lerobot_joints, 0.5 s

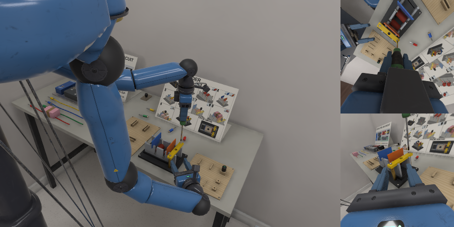R joints 52 -1 64 81 -96 61, 410 -280 88, 67 74 -9, 74 -67 0, 50. L joints -44 52 47 0 -99 164, 531 -222 248, 0 0 -100, 87 50 0, 30. Torso joints 838. Base. Camera -264 -582 855, 73 39 -57, 50 -86 5
{"right_j1.pos": 51.8, "right_j2.pos": -1.5, "right_j3.pos": 63.7, "right_j4.pos": 81.2, "right_j5.pos": -96.1, "right_j6.pos": 61.4, "right_grip.pos": 53, "left_j1.pos": -44.2, "left_j2.pos": 51.8, "left_j3.pos": 47.4, "left_j4.pos": 0.0, "left_j5.pos": -99.0, "left_j6.pos": 164.0, "left_grip.pos": 32, "t1.pos": 838.1, "forward.pos": 0.0, "left.pos": 0.0, "turn_left.pos": 0.0}

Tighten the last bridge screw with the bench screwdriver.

{"right_j1.pos": 51.8, "right_j2.pos": -1.4, "right_j3.pos": 63.6, "right_j4.pos": 81.2, "right_j5.pos": -96.1, "right_j6.pos": 61.4, "right_grip.pos": 53, "left_j1.pos": -44.2, "left_j2.pos": 52.0, "left_j3.pos": 45.4, "left_j4.pos": 0.0, "left_j5.pos": -97.3, "left_j6.pos": 163.6, "left_grip.pos": 22, "t1.pos": 838.2, "forward.pos": 0.2, "left.pos": -0.1, "turn_left.pos": 0.0}
